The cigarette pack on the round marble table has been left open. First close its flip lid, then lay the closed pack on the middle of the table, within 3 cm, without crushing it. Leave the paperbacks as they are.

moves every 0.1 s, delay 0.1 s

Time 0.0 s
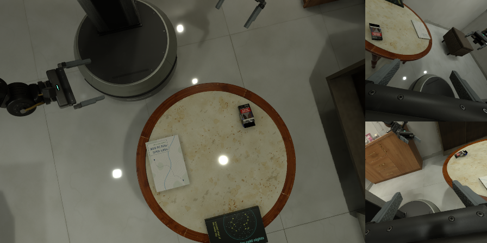C584 R437692308585537537534516407110e346609299 L545695361450547427414460533110e561596427

hold
R500501500 L500501500
R500505500e500505500 L500505500e500505500
R500510500e500510500 L500510500e500510500
R500516500e499516500 L499516500e500516501
R500520500e500520500 L500520500e500520500
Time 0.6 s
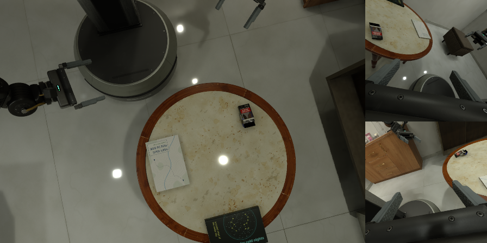C584 R437695308585537537534516407110e346612299 L545697361450547427414460533110e561600427

R500525500e502524501 L500525500e499525499
R500529500e504527502 L500529500e497529496
R500527500e503525501 L500527500e498527498
R500524500e501524500 L500524500e500524499
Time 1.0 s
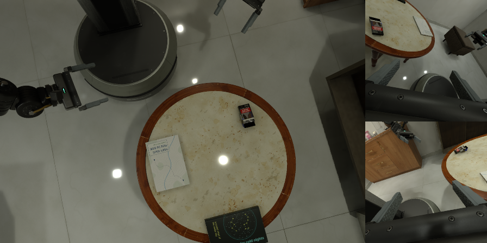C584 R437703308585537538534516407110e347619300 L545706361450547427415460533110e560608426

R500522500e499523500 L500522500e501522500
R500523500e500523500 L500523500e500523500
R500522500e499522500 L500522500e500522501
R500523500e500523500 L500523500e500523500
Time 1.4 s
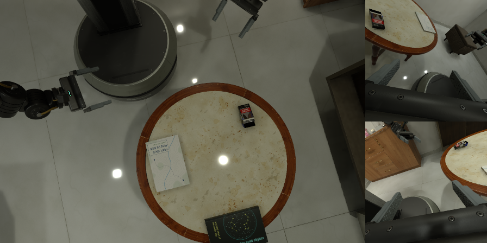C584 R437714308585537537534516407110e347631300 L545716361450547427414460533110e560619426

R500524500e500524500 L500524500e500524500
R500523500e500524500 L500523500e501523500
R500523500e500523500 L500523500e500523500
R500522500e500523500 L500522500e500522500
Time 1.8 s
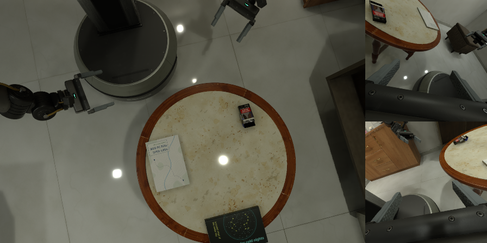C584 R437722308585537537534516407110e347640300 L545725361450547427414460533110e560628426

R500522500e500522500 L500522500e500522501
R500522499e500522500 L500522500e500522500
R499522500e499522499 L500522500e501522501
R500524500e500524500 L500523500e500524500
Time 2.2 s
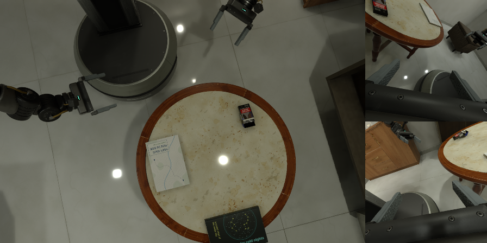C584 R437730308585537537534516407110e347646300 L545733361450547427414460533110e560634426

R500523500e499523500 L500523500e501523501
R500523500e500524500 L500524500e500524500
R500524500e500523500 L500524500e500524500
R500524500e500524500 L500524500e500524500
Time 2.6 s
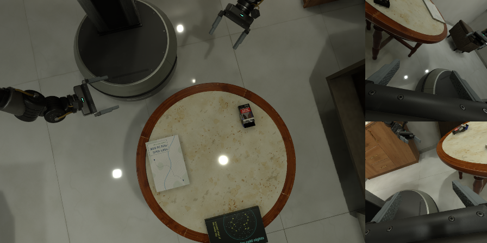C584 R437739308585537537534516407110e347655300 L545742361450547427414460533110e560644426

R500524500e500524500 L500524500e500524500
R500522500e498523499 L500522500e501522501
R500518500e496521498 L500518500e503519503
R500513500e496516498 L500513500e503513504
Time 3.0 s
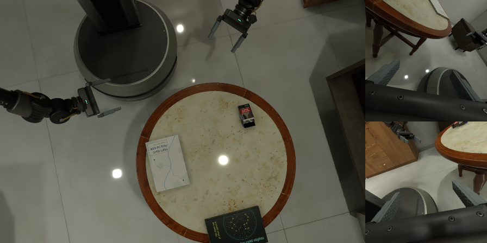C584 R437749308585537537534516407110e347667300 L545752361450547427415460533110e561655426

R500507500e497509499 L500507500e501508502
hold
hold
R499501500
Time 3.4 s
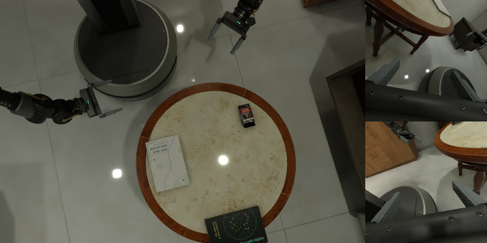C584 R437752308585537537534516407110e346669299 L545755361450547427414460533110e561656427

hold
hold
L504491489502497498460
L508481476504494495460
L514472462505491492460
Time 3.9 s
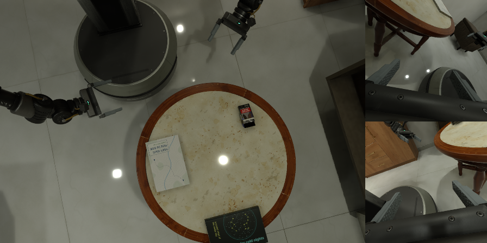C584 R437752308585537537534516407110e346669299 L546753358453549427413461530110e562656427

L516469455506489491500
L518469451507488491468
L519470448507488491500
L519474447507488490500
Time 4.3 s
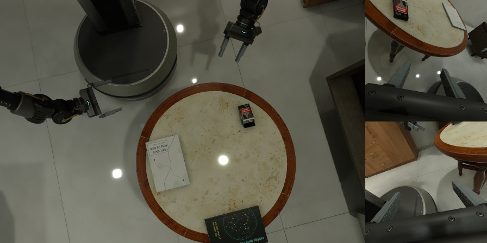C584 R437752308585537537534516407110e346669299 L553740339472561426405471512063e570645427

L520476445507488490500
L520480444507488490500
L521484443507488490500
L520492443507488490500
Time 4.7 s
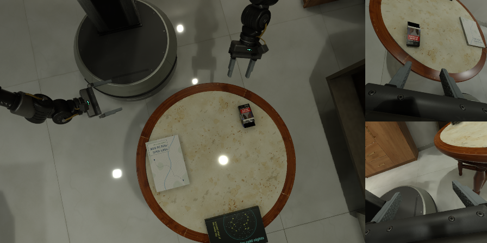C584 R437752308585537537534516407110e346669299 L560732317492570429402484494063e572647418

L521498444507488491500
L518508451506489492500
L515515460506491493500
L509519474505494494500
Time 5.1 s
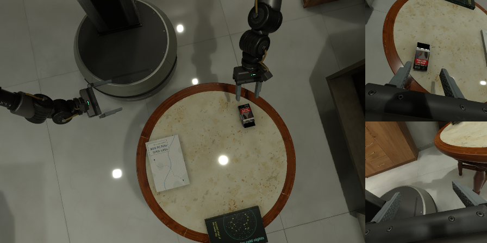C584 R437752308585537537534516407110e346669299 L567733299509575434402494481063e570655406

L506516485503496496500
L502510494501497498500
L501504498
hold
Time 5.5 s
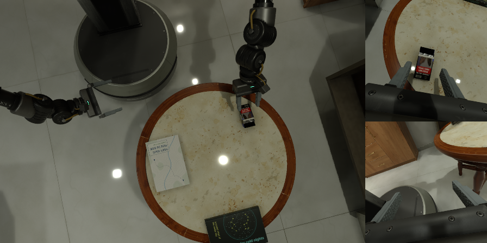C584 R437752308585537537534516407110e346669299 L569738293516577438403500475063e565663397

hold
hold
L501510496
L502521493500500500497
L503527490500501500508
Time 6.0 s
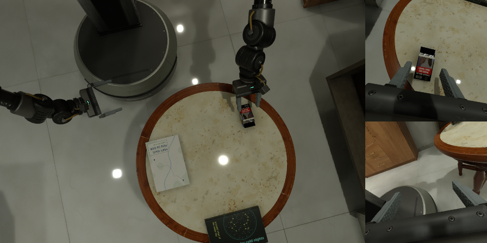C584 R437752308585537537534516407110e346669299 L569742292516577438403500475063e564665395

L504525490
L502519492500500499497
L501514494
L501507497500500500500
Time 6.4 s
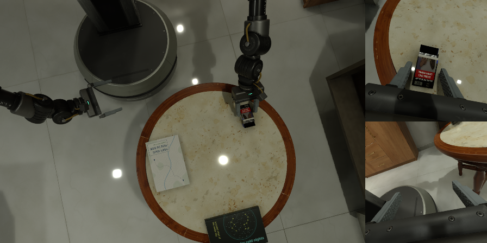C584 R437752308585537537534516407110e346669299 L570750289516577438403500476059e561668390

L500502499500500500497
hold
L500499500500500500497
L500500500
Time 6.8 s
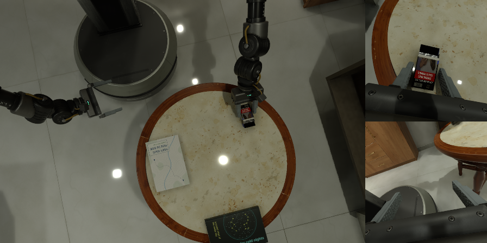C584 R437752308585537537534516407110e346669299 L570751288516576438403500476051e560669389

L500500500500500500497
hold
L500500500500500500497
L500500500
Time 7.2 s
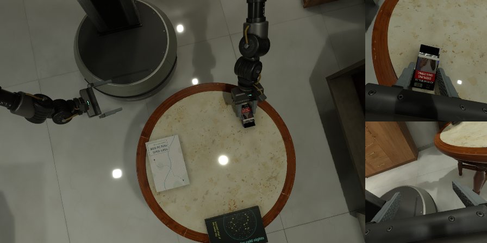C584 R437752308585537537534516407110e346669299 L570751288516576438403500476046e560669389

L500500500500500500497
hold
hold
hold
L499500504505500501500
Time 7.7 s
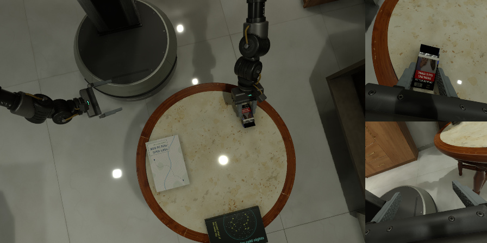C584 R437752308585537537534516407110e346669299 L570751288516576438403500476045e560669389

L498500507509500502500
L498500509511500503500e504496493
L498502509511500503500
L498504508510500503500
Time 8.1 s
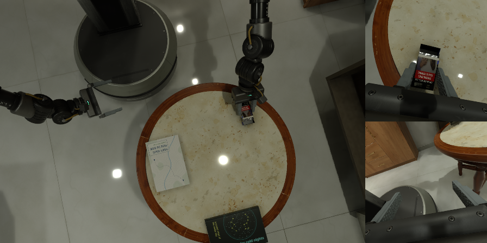C584 R437752308585537537534516407110e346669299 L569751291513584448403500476045e561667387

L498506508509500502500
L499507506506500502496
L499505504504500501508
L499503503
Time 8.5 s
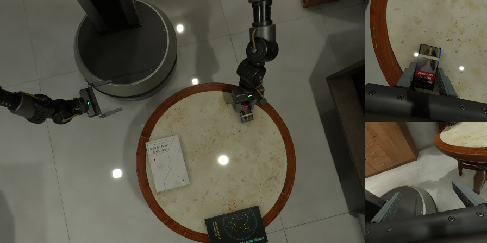C584 R437752308585537537534516407110e346669300 L569753294511589455403500476045e561667384

L498501502
L498494500
L498485498
L497479493
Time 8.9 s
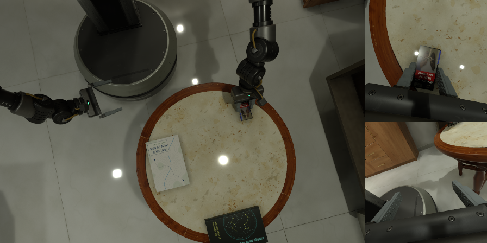C584 R437752308585537537534516407110e346669300 L568752294511589456403500476045e562667385

L495480491
L496487492
hold
hold
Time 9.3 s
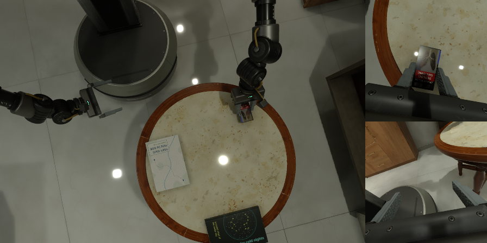C584 R437752308585537537534516407110e346669300 L567746291511589456403500476045e563665384

hold
L494499488
L487497476
L479496462
L475496455
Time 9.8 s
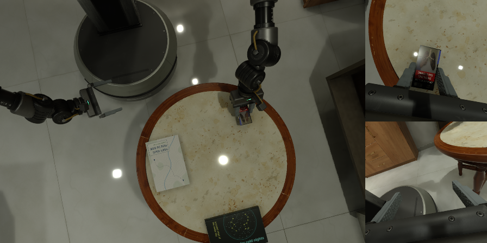C584 R437752308585537537534516407110e346669299 L564745286511589456403500476045e560667377

L473496450
L473497448
L473498449
L472499449e470501451
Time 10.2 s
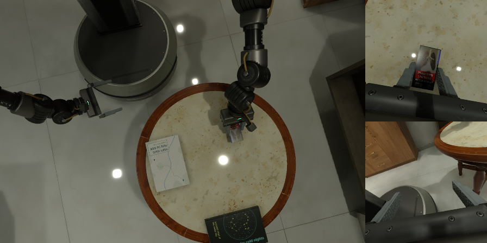C584 R437752308585537537534516407110e346669299 L555744269511589456403500476045e554668363

L472501450e467499450
L473505451
L477510457500500500500
L482515465
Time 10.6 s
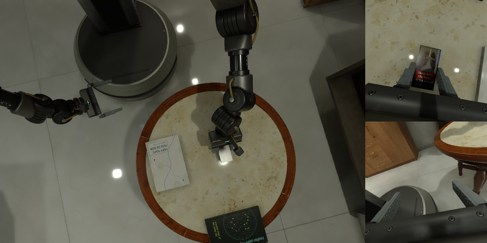C584 R437752308585537537534516407110e346669299 L544745250511589456403500476045e542668344

L488518479
L494519489
L499515497
L500509500
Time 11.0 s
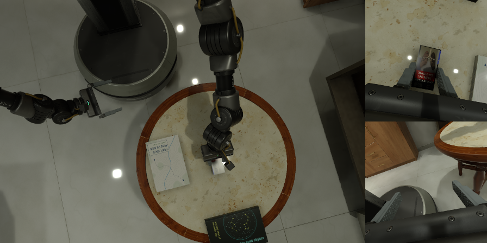C584 R437752308585537537534516407110e346669299 L539751240511589456403500476045e530663330

hold
L500501500
hold
L500501500
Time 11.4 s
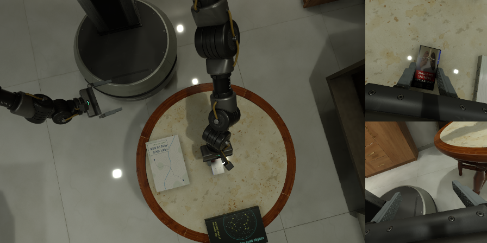C584 R437752308585537537534516407110e346669299 L539753239511589456403500476045e528663328

hold
L500501501500500500517
hold
hold
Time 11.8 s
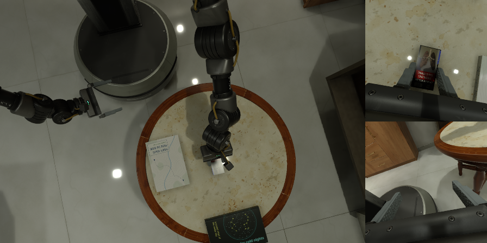C584 R437752308585537537534516407110e346669299 L539754240511589456403500476058e528663328

hold
L499495501500500500523
L498487504499500500500
L497475511
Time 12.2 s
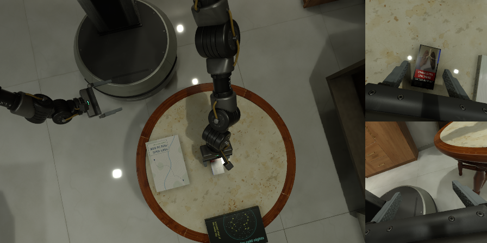C584 R437752308585537537534516407110e346669299 L538752240511589456403500476083e528663328

L496465519498500500500
L495458524498500500500
L493459528497500499500e524512541
L493463528e517511536
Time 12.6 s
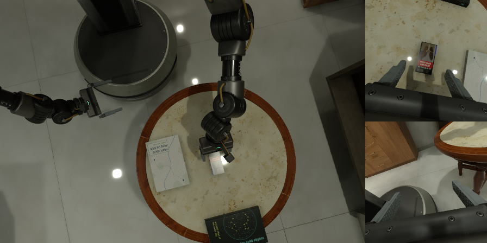C584 R437752308585537537534516407110e346669299 L536737248512588453403500476085e542669346

L493470526498500500500
L496479518499500500500
L498491510
hold
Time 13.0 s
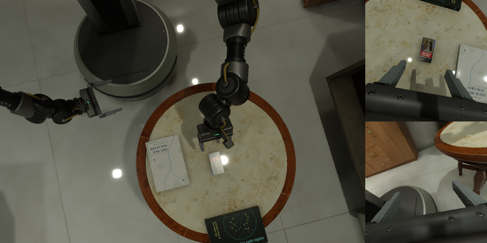C584 R437752308585537537534516407110e346669299 L534728256512587451403500476085e545671354

hold
hold
hold
hold
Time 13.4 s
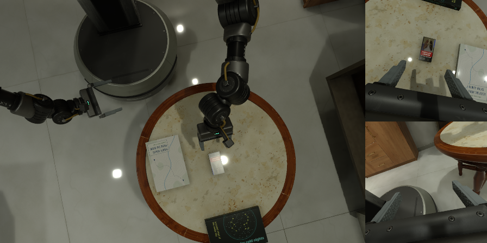C584 R437752308585537537534516407110e346669299 L535728256512587452403500476085e545671354

hold
hold
hold
hold
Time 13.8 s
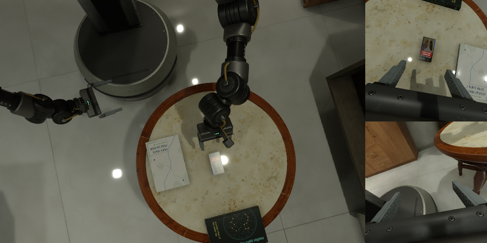C584 R437752308585537537534516407110e346669299 L534728256512587452403500476085e545671354

done
